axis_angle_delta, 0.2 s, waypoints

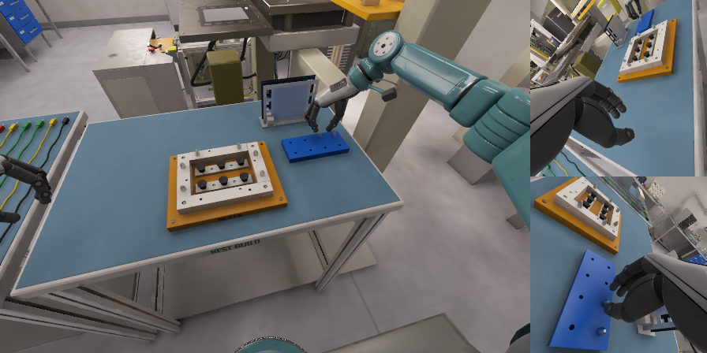R 619 -300 60, 0 2 -100, 34 94 2, 22, tips 15 28 125, 24 65 125, 6 65 125. L 450 320 137, 3 -3 -100, -70 71 -4, 29, tips 15 -25 124, 23 -69 125, 6 -69 126. Base. Head -14 50. Camera 164 -19 445, 63 -16 -76, -24 -97 0

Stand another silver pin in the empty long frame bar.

right position: 0.1 0.0 -0.4; rotation: -0.90 -0.28 -0.34 0.1; gripper: 2.2; thumb: 0.0 -0.1 -0.1; index: 0.0 0.0 0.0; middle: 0.0 0.0 0.0
left position: 0.0 0.0 0.0; gripper: 2.9; thumb: 0.0 0.0 0.0; index: 0.0 0.0 0.0; middle: 0.0 0.0 0.0
base: 0.0 0.0 0.0
